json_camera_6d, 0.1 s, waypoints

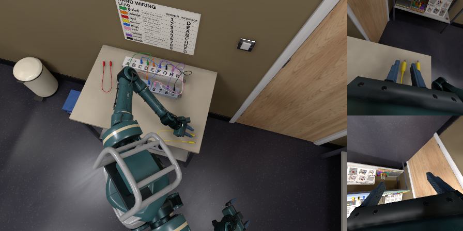R 341 488 1158, 60 -5 80, -47 -83 30, 110. L 104 104 1353, 67 42 62, -24 91 -35, 29. Base. Camera 1344, 3 -35 -93
{"right": {"position": [0.341, 0.488, 1.158], "rotation": [-0.646, 0.553, 0.526, -0.467, -0.831, 0.301], "gripper": 0.110}, "left": {"position": [0.104, 0.104, 1.353], "rotation": [0.703, -0.083, -0.706, -0.243, 0.905, -0.349], "gripper": 0.029}, "base": [0.000, 0.000, 0.000]}

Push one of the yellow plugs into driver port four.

{"right": {"position": [0.341, 0.488, 1.158], "rotation": [-0.648, 0.556, 0.521, -0.467, -0.830, 0.305], "gripper": 0.110}, "left": {"position": [0.108, 0.113, 1.378], "rotation": [0.704, -0.093, -0.704, -0.235, 0.905, -0.354], "gripper": 0.028}, "base": [0.000, 0.000, 0.000]}
